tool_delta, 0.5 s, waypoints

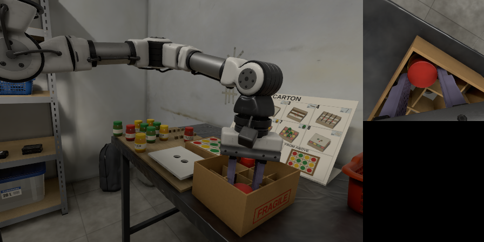R 144 215 353, 0 100 0, -98 0 20, 40. Base. Camera 302, 1 22 98, 100 -6 0

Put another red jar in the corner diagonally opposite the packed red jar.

R500500500500500500515
